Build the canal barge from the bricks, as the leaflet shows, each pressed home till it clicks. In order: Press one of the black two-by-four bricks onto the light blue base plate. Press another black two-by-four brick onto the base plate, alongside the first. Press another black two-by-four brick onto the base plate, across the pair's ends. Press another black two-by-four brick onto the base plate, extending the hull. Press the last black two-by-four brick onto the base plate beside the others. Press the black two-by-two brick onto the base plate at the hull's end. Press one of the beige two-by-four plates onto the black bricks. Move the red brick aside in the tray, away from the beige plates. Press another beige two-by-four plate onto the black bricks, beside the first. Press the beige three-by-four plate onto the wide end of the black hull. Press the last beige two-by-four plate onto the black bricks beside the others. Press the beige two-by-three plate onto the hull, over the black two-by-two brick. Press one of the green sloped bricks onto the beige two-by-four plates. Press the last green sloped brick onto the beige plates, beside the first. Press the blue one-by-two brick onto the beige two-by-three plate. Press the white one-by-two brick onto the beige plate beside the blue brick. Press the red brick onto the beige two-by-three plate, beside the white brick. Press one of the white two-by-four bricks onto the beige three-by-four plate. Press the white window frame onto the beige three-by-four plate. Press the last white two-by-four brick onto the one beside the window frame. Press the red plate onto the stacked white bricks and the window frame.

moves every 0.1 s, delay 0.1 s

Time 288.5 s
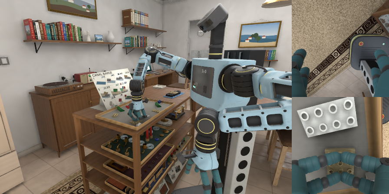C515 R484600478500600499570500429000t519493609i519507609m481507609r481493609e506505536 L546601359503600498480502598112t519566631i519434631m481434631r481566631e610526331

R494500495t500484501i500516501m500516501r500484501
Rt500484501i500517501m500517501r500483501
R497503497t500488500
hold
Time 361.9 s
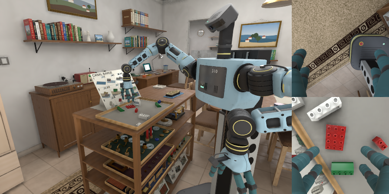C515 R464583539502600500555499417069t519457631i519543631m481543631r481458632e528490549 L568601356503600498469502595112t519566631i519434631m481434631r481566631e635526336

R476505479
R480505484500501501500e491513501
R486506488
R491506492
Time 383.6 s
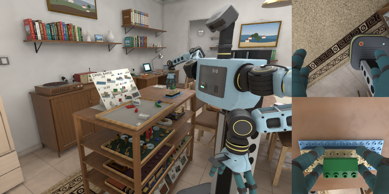C515 R558583635500600500563500578051t519466631i519534631m481539631r481461631e596505571 L568601356503600499469502595112t519566631i519434631m481434631r481566631e634526335

Rt500505500i500495500r500501500
Rt500506500i500495500r500501500
Rt500506500i500495500r500501500
Rt500506500i500494500r500501500
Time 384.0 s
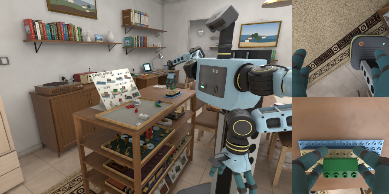C515 R558583635500600500563500578039t519473631i519528631m481539631r481461631e596505571 L568601356503600499469502595112t519566631i519434631m481434631r481566631e634526335

Rt500506500i500494500r500501500
Rt500506500i500494500r500501500
Rt500506500i500494500r500501500
Rt500506500i500494500r500501500
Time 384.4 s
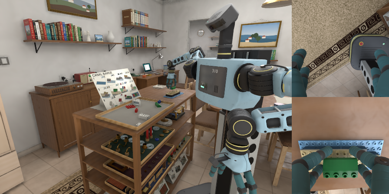C515 R558583635500600500563500578026t519480631i519522631m481539631r481461631e596505571 L568601356503600499469502595112t519566631i519434631m481434631r481566631e634526335

Rt500506500i500494500r500501500
Rt500506500i500494500r500501500
Rt500506500i500494500r500501500
Rt500506500i500494500r500501500
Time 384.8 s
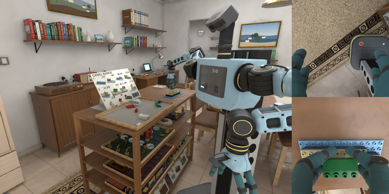C515 R558583635500600500563500578012t519487631i519515631m481539631r481461631e596505571 L568601356503600499469502595112t519566631i519434631m481434631r481566631e634526335

Rt500506500i500494500r500501500
Rt500505500i500494500r500501500
Ri500494500r500501500
Rt500503498i500495498m500494500r500506500
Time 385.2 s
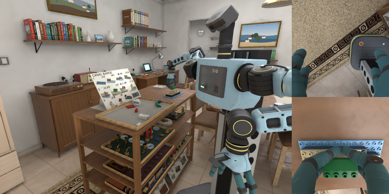C515 R558583635500600500563500578000t519494632i519509632m481539631r481461631e596505571 L568601356503600499469502595112t519566631i519434631m481434631r481566631e634526335

Rt500510494i500485492m500482498r500518498
Rt500518489i500475483m500469493r500531493
Rt500521486i500469477m500462488r500538488
Ri500470478
hold
Rt500519488i500470479
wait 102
R499503498
R499507499
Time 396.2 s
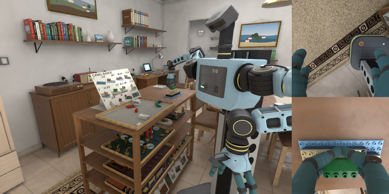C515 R558583635500600500563500578000t519497630i519506630m481537631r481463631e596505571 L568601356503600499469502595112t519566631i519434631m481434631r481566631e634526335

R499510500
R499511500
R499511499
R500510498
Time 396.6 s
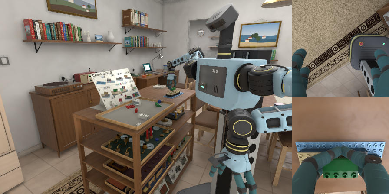C515 R557586636500600500563500578000t519497630i519506630m481537631r481463631e595506572 L568601356503600499469502595112t519566631i519434631m481434631r481566631e634526335

R500510497
R500510497
R499508497
hold
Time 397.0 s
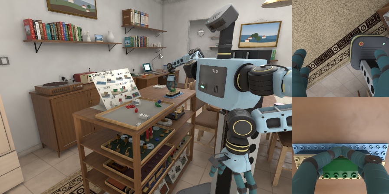C515 R558589636500600500563500578000t519497630i519506630m481537631r481463631e595507572 L568601356503600499469502595112t519566631i519434631m481434631r481566631e634526335

R499502498
hold
hold
R499502498
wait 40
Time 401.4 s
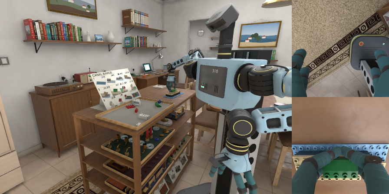C515 R558590636501600500563499578000t519497630i519506630m481537631r481463631e594508573 L568601356503600499469502595112t519566631i519434631m481434631r481566631e634526335

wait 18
R499501498
R498501498
hold
R497501498
hold
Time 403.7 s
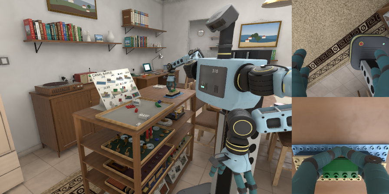C515 R557590636501600500563499578000t519497630i519506630m481537631r481464631e594508573 L568601356503600499469502595112t519566631i519434631m481434631r481566631e634526335

hold
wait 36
Rt500514492i500475484m500467491r500533491
Rt500492501i500500497m500484498r500516498
Rt500464503i500531502m500505501r500495501
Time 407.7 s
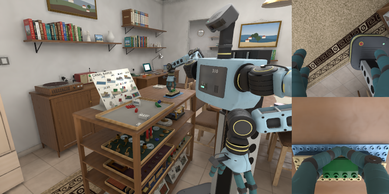C515 R557590636501600500562499578000t519496630i519506630m481537631r481463631e594508573 L568601356503600499469502595112t519566631i519434631m481434631r481566631e634526335

Rt500459502i500537502m500512500r500488500
Ri500539501m500513499r500486499
Rt500482498m500511499r500489499
Rm500504500r500496500
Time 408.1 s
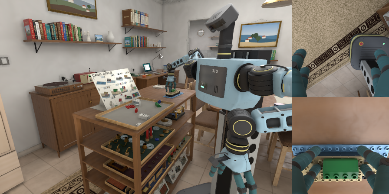C515 R557590636500600500562499578068t519456632i519541632m481547631r481453631e594508573 L568601356503600498469502595112t519566631i519434631m481434631r481566631e634526335

hold
Rr500501500
hold
Ri500501500
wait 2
R499496498
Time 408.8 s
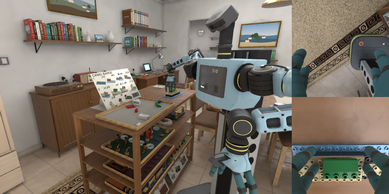C515 R557590636500600500563500578081t519451631i519549631m481549631r481451631e594508573 L568601356503600499469502595112t519566631i519434631m481434631r481566631e634526335

R499492498
R500487498
R501484497
R501484496
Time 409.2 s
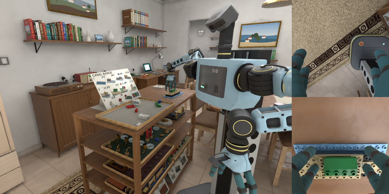C515 R557588636500600500563499578082t519451631i519549631m481549631r481451631e594507572 L568601356503600498469502595112t519566631i519434631m481434631r481566631e634526335

R500487496501500500500
R500491496
hold
hold
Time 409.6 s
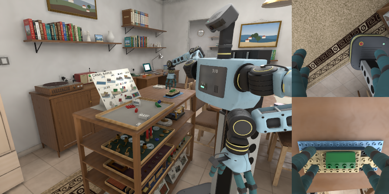C515 R557583636500600501563499578082t519451631i519549631m481549631r481451631e595505571 L568601356503600499469502595112t519566631i519434631m481434631r481566631e634526335

Rt500505500i500495500m500496500r500505500
hold
Rt500505500i500495500m500496500r500505500
Rt500505500i500495500m500496500r500505500
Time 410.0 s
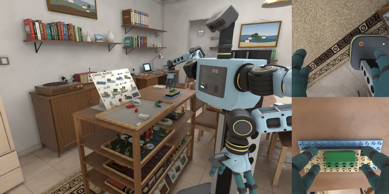C515 R557583636500600501563499578074t519455631i519545631m481547631r481455631e596504571 L568601356503600499469502595112t519566631i519434631m481434631r481566631e634526336

Rt500505500i500495500m500496500r500505500
Rt500505500i500495500m500495500r500505500
Rt500505500i500495500m500495500r500505500
Rt500505500i500495500m500495500r500505500
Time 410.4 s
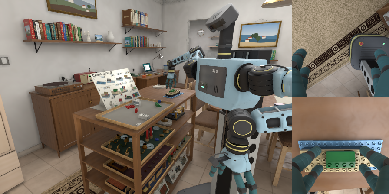C515 R557583636500600501563499578063t519461631i519540631m481542631r481460631e596504571 L568601356503600499469502595112t519566631i519434631m481434631r481566631e634526335

Rt500505500i500495500m500495500r500505500
Rt500505500i500495500m500495500r500505500
Rt500505500i500495500m500495500r500505500
Rt500505500i500495500m500495500r500505500
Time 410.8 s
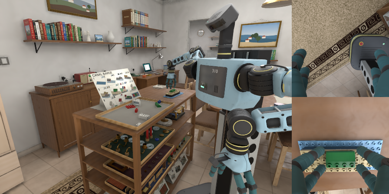C515 R557583636500600501563499578052t519467631i519535631m481537631r481465631e596504571 L568601356503600499469502595112t519566631i519434631m481434631r481566631e634526335

Rt500505500i500495500m500495500r500505500
Rt500505500i500495500m500495500r500505500
Rt500505500i500495500m500495500r500505500
Rt500505500i500495500m500495500r500505500
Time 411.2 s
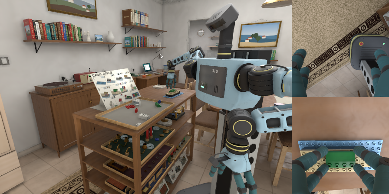C515 R557583636500600501563499578041t519473631i519530631m481531631r481471631e596504571 L568601356503600499469502595112t519566631i519434631m481434631r481566631e634526335

Rt500505500i500495500m500495500r500505500
Rt500505500i500495500m500494500r500505500
Rt500505500i500495500m500494500r500505500
Rt500505500i500495500m500494500r500505500
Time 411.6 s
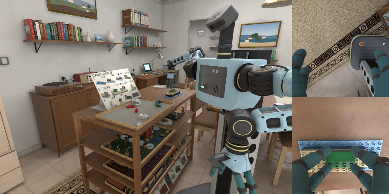C515 R557583636500600501563499578029t519479631i519524631m481526631r481476631e596504571 L568601356503600499469502595112t519566631i519434631m481434631r481566631e634526335

Rt500505500i500495500m500494500r500505500
Rt500505500i500495500m500494500r500505500
Rt500505500i500495500m500494500r500505500
Rt500505500i500495500m500494500r500505500
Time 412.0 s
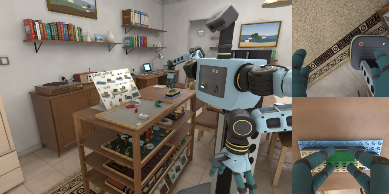C515 R557583636500600501563499578018t519485631i519518631m481519631r481482631e596504571 L568601356503600499469502595112t519566631i519434631m481434631r481566631e634526335

Rt500505500i500495500m500494500r500505500
Rt500505500i500495500m500494500r500505500
Rt500505500i500495500m500494500r500505500
Rt500505500i500495500m500494500r500505500
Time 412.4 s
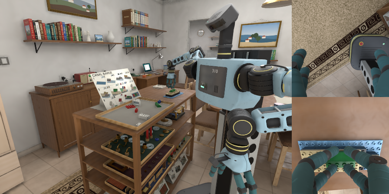C515 R557583636500600501563499578006t519491631i519513631m481512631r481487631e596504571 L568601356503600499469502595112t519566631i519434631m481434631r481566631e634526335

Rt500504500i500495500m500494500r500505500
Rt500503500i500495500m500494500r500505500
Ri500495500r500505500
Rt500505498i500494497m500494497r500505497
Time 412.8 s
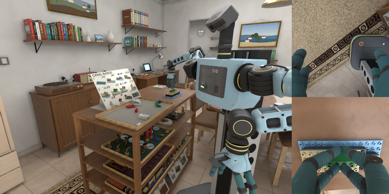C515 R557583636500600501563499578000t519495632i519509632m481506632r481492631e596504571 L568601356503600499469502595112t519566631i519434631m481434631r481566631e634526335

Rt500511495i500485493m500485492r500515493
Rt500516491i500477487m500477486r500523487
Rt500522485i500467477m500468476r500532477
Rt500522486m500468477
Rt500521487r500531478
R499501498t500520487
R499503498
R499506498
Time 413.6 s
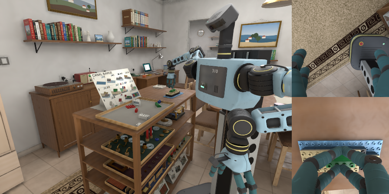C515 R557583636500600501563499578000t519498630i519507631m481504631r481495630e596504571 L568601356503600499469502595112t519566631i519434631m481434631r481566631e634526335

R500508498
R500509498
R500510498
R499511498
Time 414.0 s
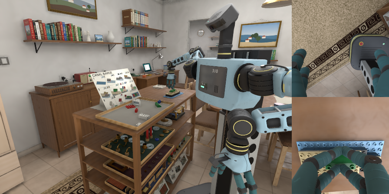C515 R557585635500600501563499578000t519498630i519507631m481504631r481495630e595505571 L568601356503600499469502595112t519566631i519434631m481434631r481566631e634526336

R499512498
R498512499
R498513499
R498514500
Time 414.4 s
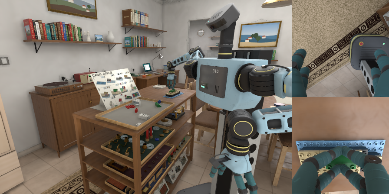C515 R558585635501600501563499578000t519498630i519507631m481504631r481495630e595506572 L568601356503600499469502595112t519566631i519434631m481434631r481566631e634526335

R498514500
R498515500
Rr500530480
hold
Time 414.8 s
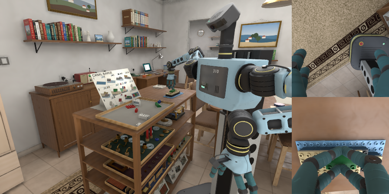C515 R558586635502600500563499578000t519498630i519507631m481504630r481495629e594506572 L568601356503600499469502595112t519566631i519434631m481434631r481566631e634526335

hold
R498515500
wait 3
R499505500500500501500
R499506500501499501500
R499503500500499501500
R498499500
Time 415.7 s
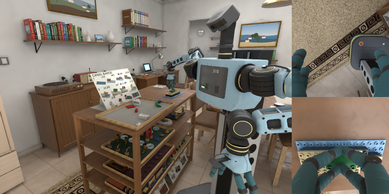C515 R557586635502600500563499578000t519498630i519507631m481504630r481495629e593506573 L568601356503600499469502595112t519566631i519434631m481434631r481566631e634527335

R498496500
R498495499
R497495500r500531479
R495497500
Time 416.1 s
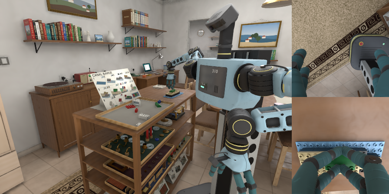C515 R557585636502600499562499578000t519498630i519507631m481504630r481494630e594506572 L568600357503600498469503595112t519566631i519434631m481434631r481566631e634527335

hold
R496501500
L499502499
hold
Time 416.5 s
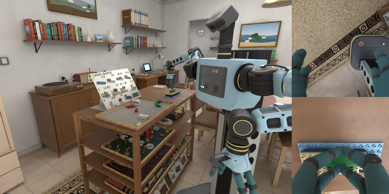C515 R556584637501600500562499578000t519498630i519507631m481504630r481495630e593506572 L568601356503600499469502595112t519566631i519434631m481434631r481566631e634526336

hold
hold
R500503497
R500506498
R499509498
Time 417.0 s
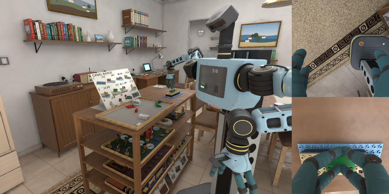C515 R556584637501600500562499578000t519498630i519507631m481504630r481495630e593506573 L568601356503600499469502595112t519566631i519434631m481434631r481566631e634526336

R499510498
R499510497
R500510497
R500511497
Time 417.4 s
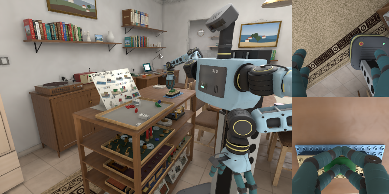C515 R556587637501600500562499578000t519498630i519507631m481504630r481494630e593507573 L568600356503600499469502595112t519566631i519434631m481434631r481566631e634526336

R500513497
R500514497
hold
R500514497
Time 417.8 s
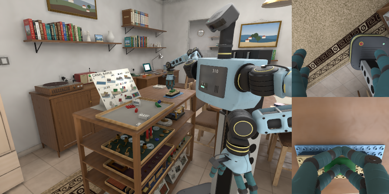C515 R556587637502600500562499578000t519498630i519507631m481504630r481495630e592507574 L568601356503600499469502595112t519566631i519434631m481434631r481566631e634526336

R500515497
hold
R500504497
R500502495
